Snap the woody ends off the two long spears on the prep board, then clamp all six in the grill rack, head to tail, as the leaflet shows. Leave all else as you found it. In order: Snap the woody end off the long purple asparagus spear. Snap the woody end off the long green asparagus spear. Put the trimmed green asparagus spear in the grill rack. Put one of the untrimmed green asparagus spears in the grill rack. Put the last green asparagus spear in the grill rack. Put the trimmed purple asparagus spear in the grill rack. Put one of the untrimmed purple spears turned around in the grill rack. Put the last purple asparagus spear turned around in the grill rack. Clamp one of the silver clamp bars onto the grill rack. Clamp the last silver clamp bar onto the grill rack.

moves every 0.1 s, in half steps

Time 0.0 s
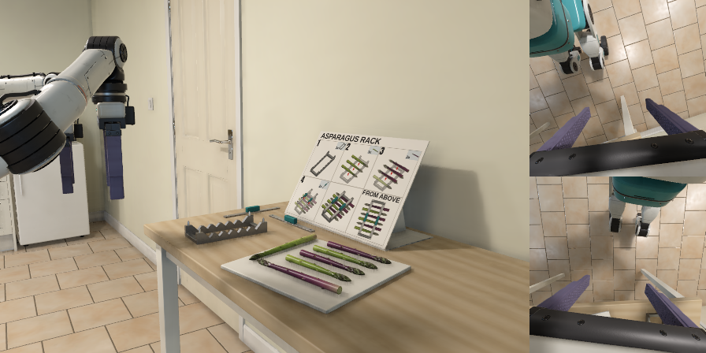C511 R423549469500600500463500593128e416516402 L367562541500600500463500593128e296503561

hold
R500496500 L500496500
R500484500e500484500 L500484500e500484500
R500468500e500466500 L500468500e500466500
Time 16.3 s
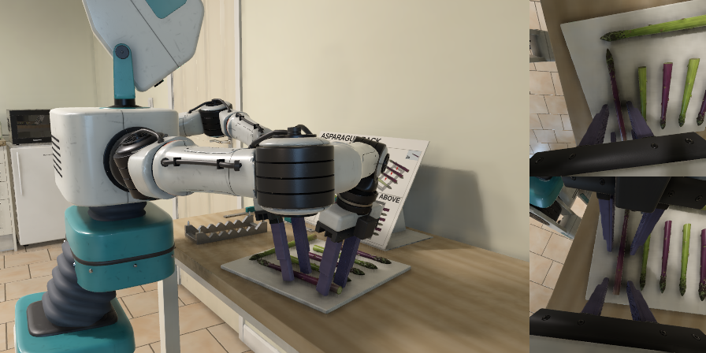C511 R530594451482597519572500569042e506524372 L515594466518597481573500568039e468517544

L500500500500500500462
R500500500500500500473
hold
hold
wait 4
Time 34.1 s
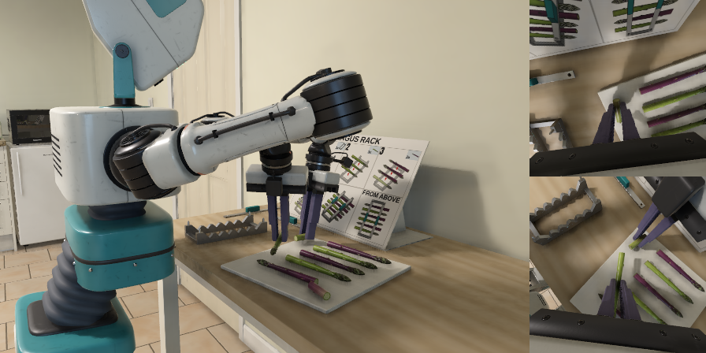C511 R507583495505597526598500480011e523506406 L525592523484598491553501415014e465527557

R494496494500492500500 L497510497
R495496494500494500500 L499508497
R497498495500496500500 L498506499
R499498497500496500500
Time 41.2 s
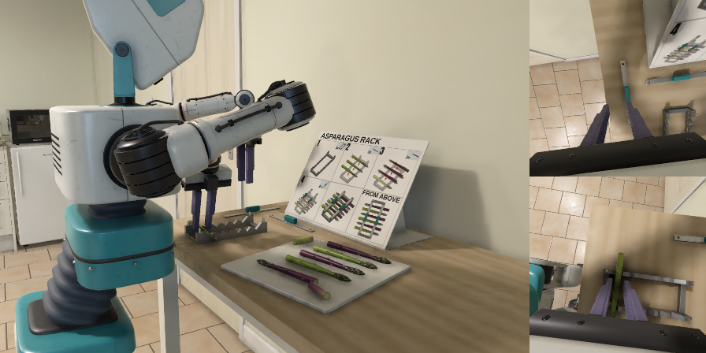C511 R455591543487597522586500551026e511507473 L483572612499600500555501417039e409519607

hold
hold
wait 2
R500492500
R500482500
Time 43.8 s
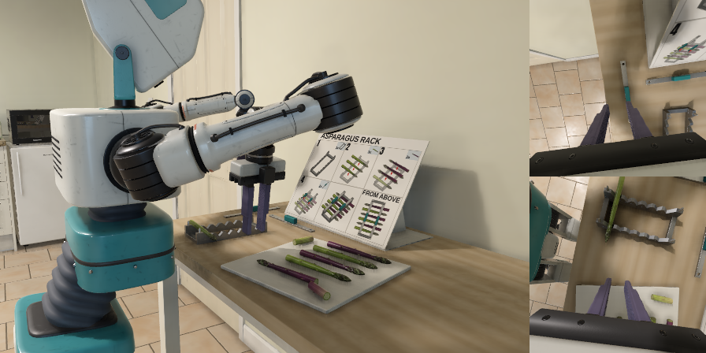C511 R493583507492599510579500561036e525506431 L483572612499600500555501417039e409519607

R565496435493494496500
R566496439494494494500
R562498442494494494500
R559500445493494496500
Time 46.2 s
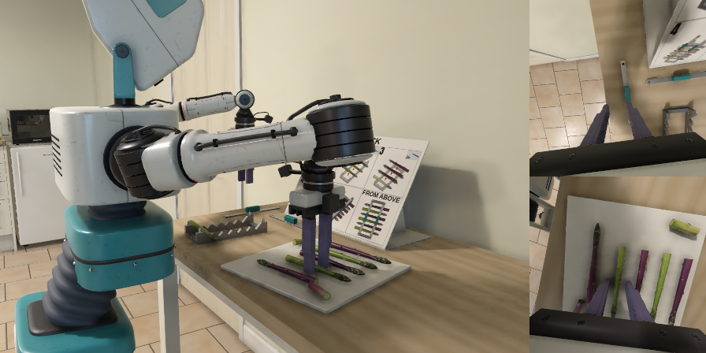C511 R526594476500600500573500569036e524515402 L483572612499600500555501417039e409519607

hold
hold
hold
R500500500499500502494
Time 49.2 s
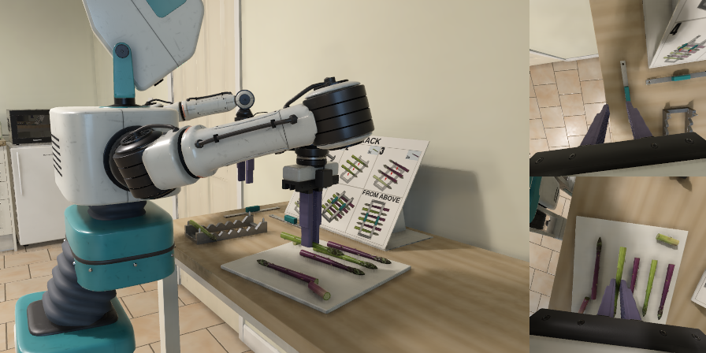C511 R522582481500600500574500568011e523509405 L483572612499600500555501417039e409519607

R466498546500504500500
R460498552500504500500
R455498557502504501500e503482562
R450496564502506501500
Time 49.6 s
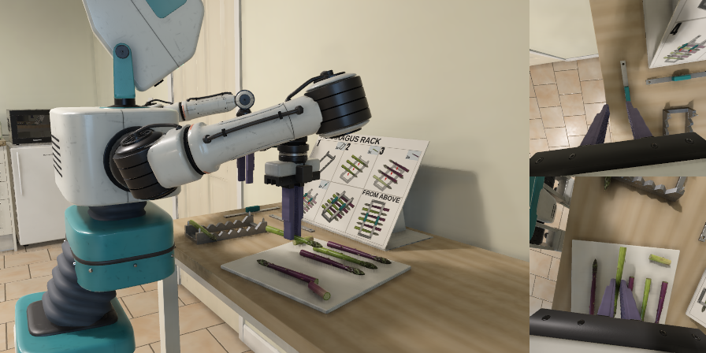C511 R512581493500600500576500565011e525506418 L483572612499600500555501417039e409519607

R447496567502506501500
R445498568500506500500
R444498570502506501500
R443498572502506501500
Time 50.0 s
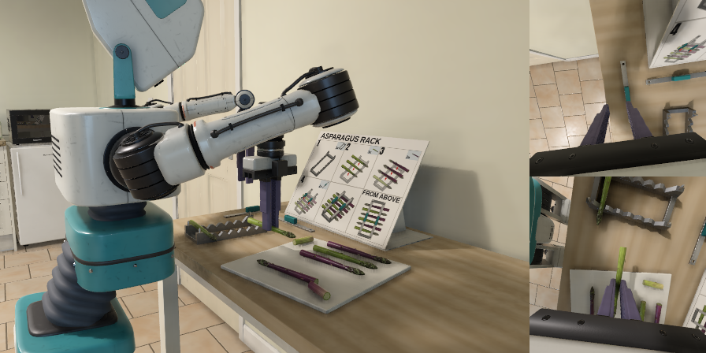C511 R500581509500600500579500561011e524503436 L483572612499600500555501417039e409519607

R443498574502506501500e477486585
R443500574502506501500
R442500572502508501500
R444502570502506501500
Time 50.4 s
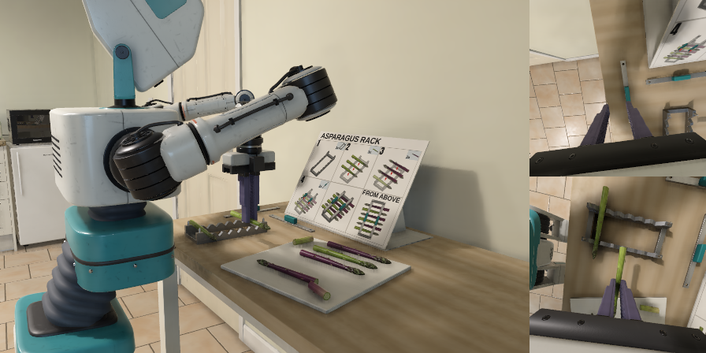C511 R487581525500600500582500557011e518501455 L483572612499600500555501417039e409519607

R448504570500506500500
R450504564500506500500
R452506558503504499500
R458508552503504499500
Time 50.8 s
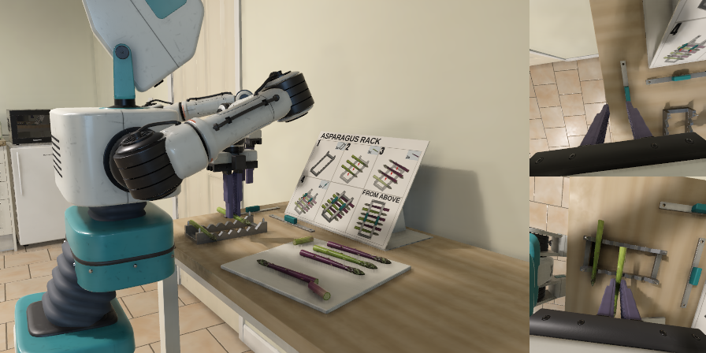C511 R476582539500600500584500554011e510503471 L483572612499600500555501417039e409519607

R462508547502504501500
R467508538502504501500
R473510531
R483512522502502501500
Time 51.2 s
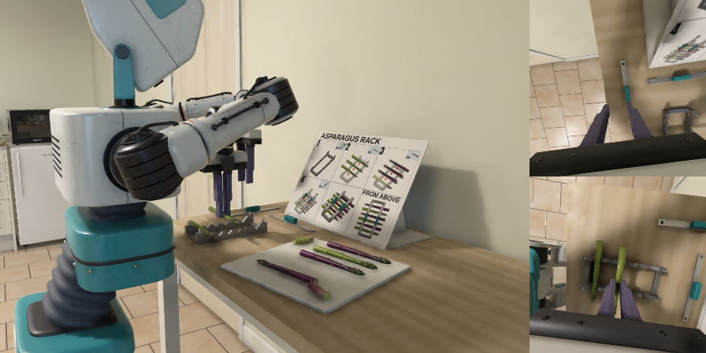C511 R469584547500600500586500552011e503505480 L483572612499600500555501417039e409519607

R491514514
R496514505
R497514501
R500516500
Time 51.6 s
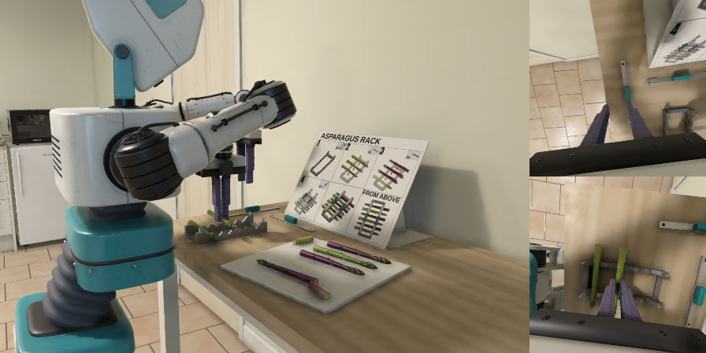C511 R468587548500600500586500551011e502507482 L483572612499600500555501417039e409519607

R500518500
R498518499
R498518499
R500514500
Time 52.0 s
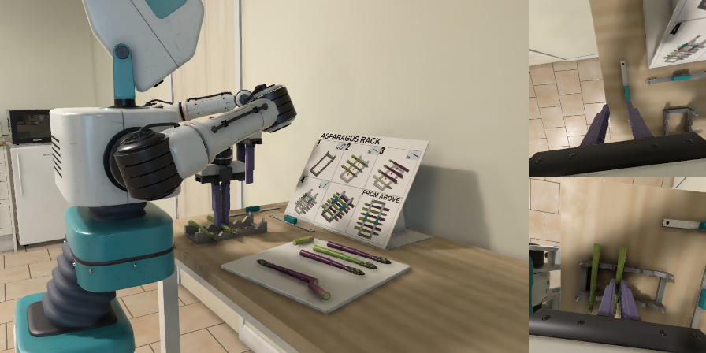C511 R468591548500600500586500551011e502509482 L483572612499600500555501417039e409519607

R500508500
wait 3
R500500500500500500515
hold
hold
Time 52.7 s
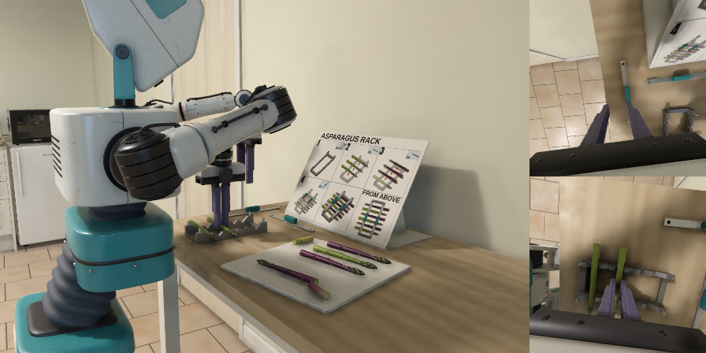C511 R468592548500600500586500551011e502509482 L483572612499600500555501417039e409519607

hold
hold
hold
hold
hold
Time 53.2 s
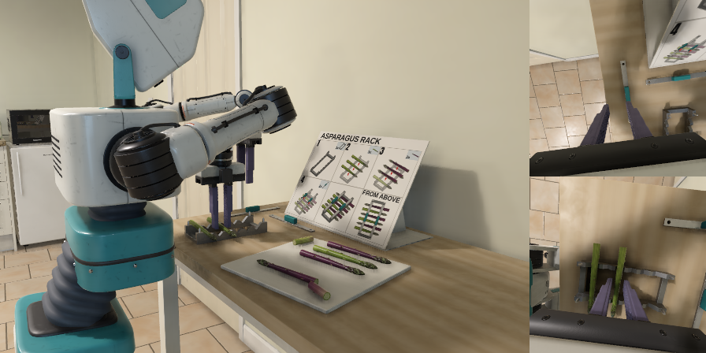C511 R468592548500600500586500551026e502509482 L483572612499600500555501417039e409519607

R500490500
R501478498
R501472498
R501470498
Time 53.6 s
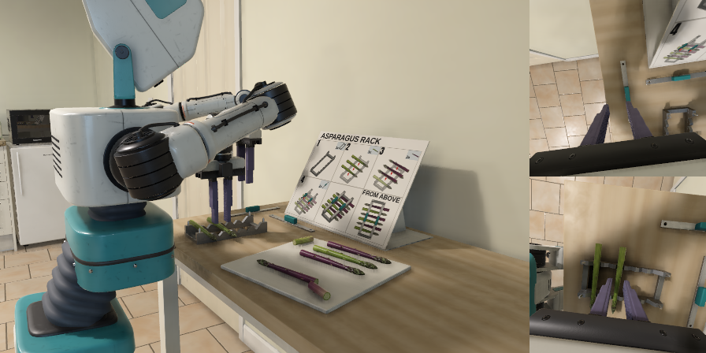C511 R468587548500600501586500551026e502507482 L483572612499600500555501417039e409519607

R500474500
R502480501
R505488497
R511494491
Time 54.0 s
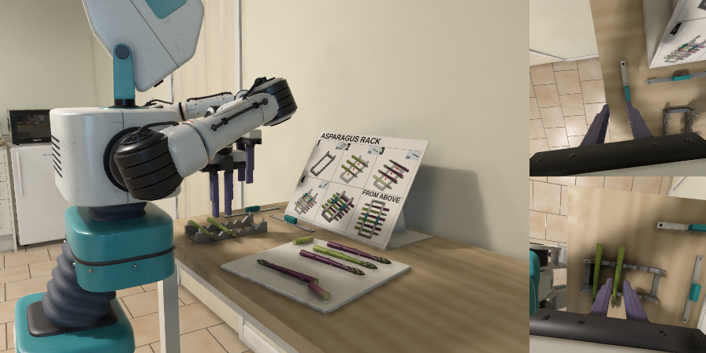C511 R469583547500600501586500551026e502505481 L483572612499600500555501417039e409519607

R519498485498498499500e511490485
R529498480500498500505
R538500472500496500500
R545500464
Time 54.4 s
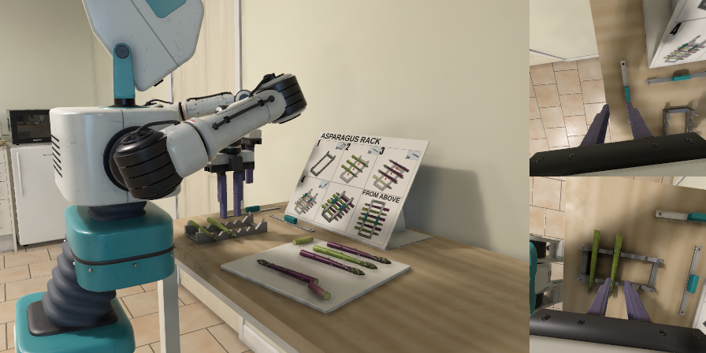C511 R476583542500600500585500553031e507504476 L483572612499600500555501417039e409519607

R551498459500496500500
R558498456500494500500
R566498452498494499500
R569498447498494499500
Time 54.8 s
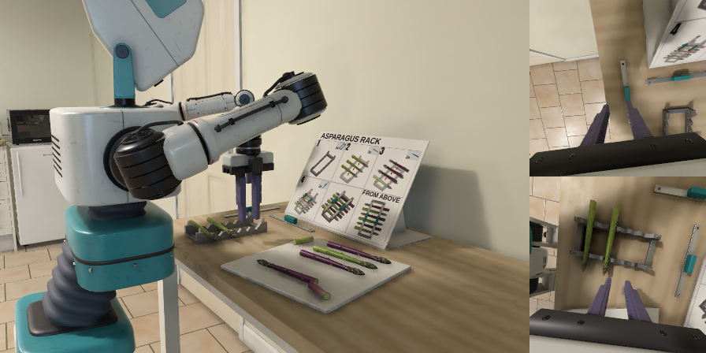C511 R490582532500600501582500557031e515504464 L483572612499600500555501417039e409519607

R573498443498494499500
R577498443500494500500
R578498445500492500500
R576498446498492499505
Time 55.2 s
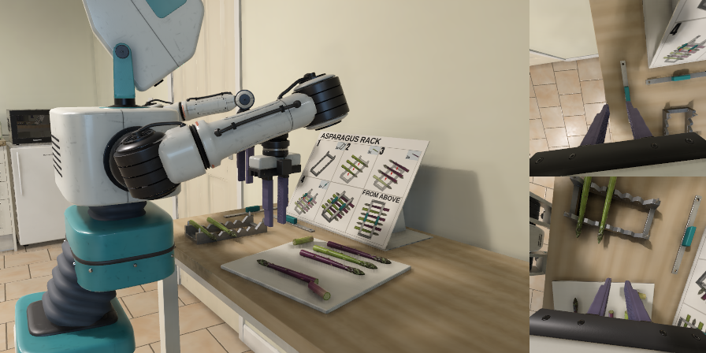C511 R507582519500600501579499561031e523505448 L483572612499600500555501417039e409519607

R574498446498494499500e515502440
R573500443498494499503
R572502445498494499500
R570504451500494500500
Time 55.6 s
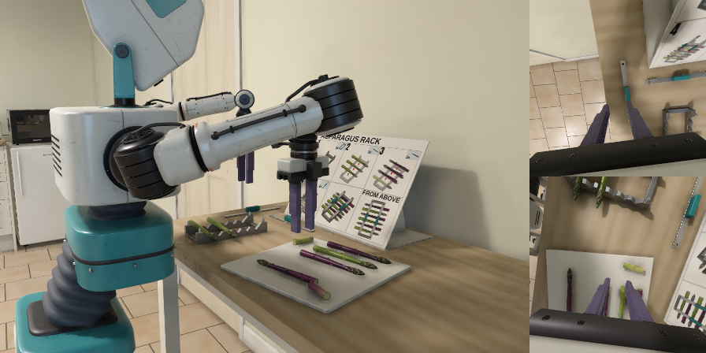C511 R523582507500600500576500565036e526507434 L483572612499600500555501417039e409519607

R567504454500494500500
R563504455498494499500
R557508459498496499500
R549512463500496500500
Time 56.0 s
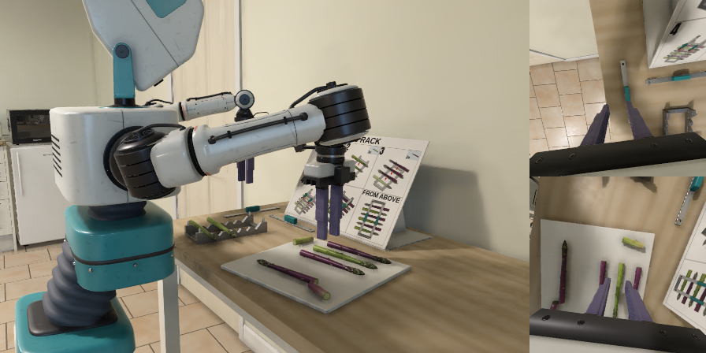C511 R536584498499600500573500568034e527510424 L483572612499600500555501417039e409519607

R541514469
R533516475499498497505e499504483
R524516484499498497500
R513514492
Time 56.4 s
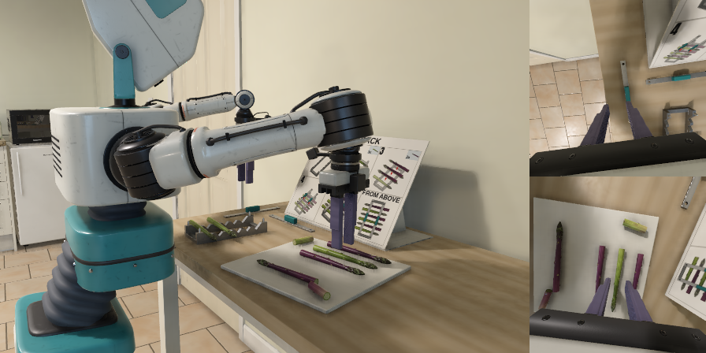C511 R543587493500600500572500569035e527512420 L483572612499600500555501417039e409519607

R506516495
R501516498500500500497
R498516499
R500516500
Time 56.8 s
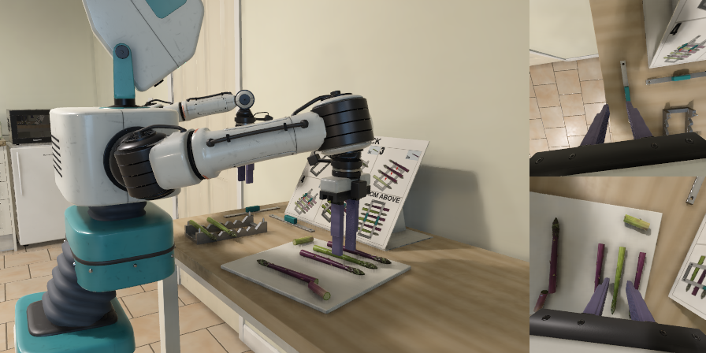C511 R543591492500600500572500569038e527514420 L483572612499600500555501417039e409519607

R500516500
R500514500
R500512500
R500508500
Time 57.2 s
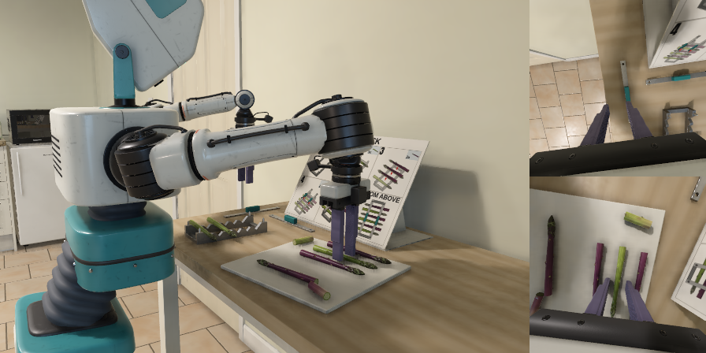C511 R543594492500600500572500569036e528515420 L483572612499600500555501417039e409519607

hold
hold
R500500500500500500494
hold
hold
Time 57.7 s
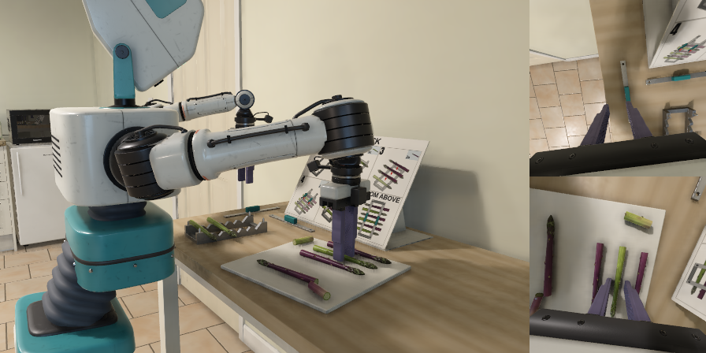C511 R543594492500600500572500569030e528515420 L483572612499600500555501417039e409519607

R500500500500500500494
hold
R500500500500500500494
hold
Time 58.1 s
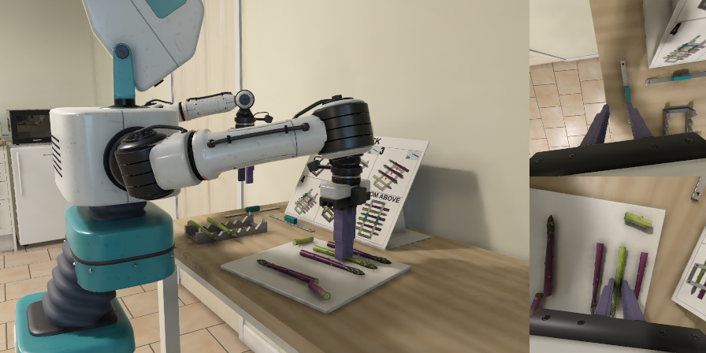C511 R543594492500600500572500569018e528515420 L483572612499600500555501417039e409519607

R500500500500500500494
hold
R500500500500500500496
hold
R500500500500500500497
R500500500500500500497
R500500500500500500497
R500500500500500500497
R500500500500500500504
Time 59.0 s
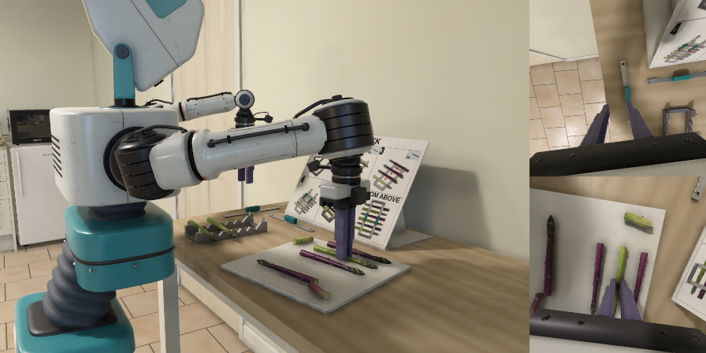C511 R543594492500600500572500569011e528515420 L483572612499600500555501417039e409519607

hold
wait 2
R500488500
R500474500
R498462499
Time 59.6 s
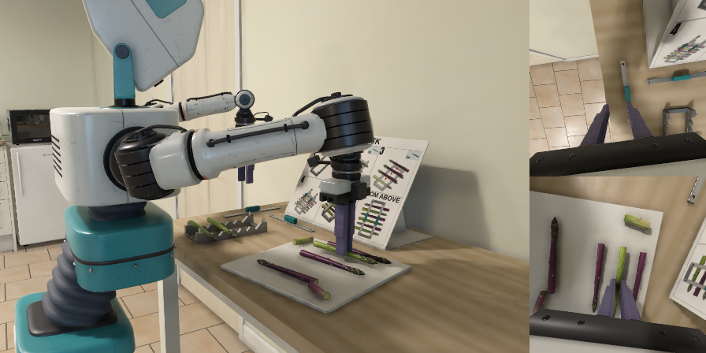C511 R543590492500600500572500569011e527514420 L483572612499600500555501417039e409519607

R497458501
R500464500
R502474501
R496484505
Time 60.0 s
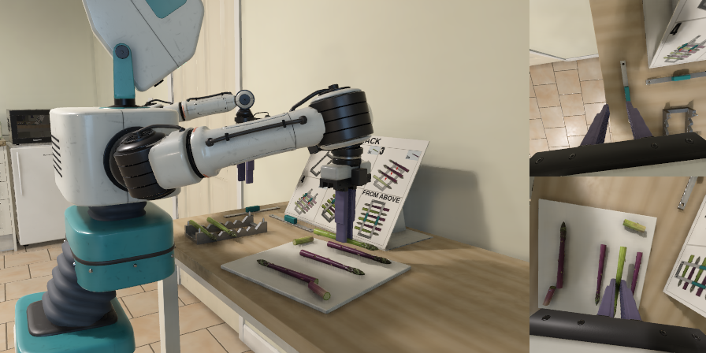C511 R543583493500600500572500569011e527511419 L483572612499600500555501417039e409519607

R491492510
R482496517500502500500
R473498525e498488520
R467498531500504500500
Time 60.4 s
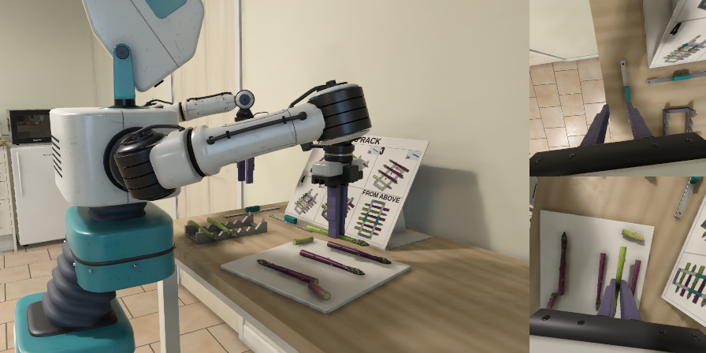C511 R538582497500600500573500568011e527510422 L483572612499600500555501417039e409519607

R463498538500504500500
R456498545500504500500
R451498549502506501500
R445496554502506501500
